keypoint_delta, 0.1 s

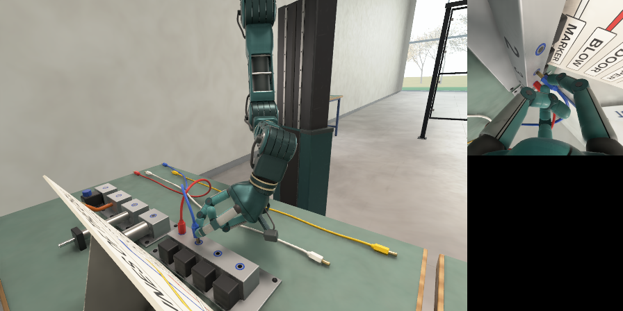R -79 308 443, -85 50 -16, -48 -86 -17, 20, tips 0 29 105, 11 7 152, -11 7 152. Base. Camera 387, -1 30 95, 100 4 0

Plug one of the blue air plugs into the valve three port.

R500503500493488497507513502t500500500i486492491m513493492 B500500500
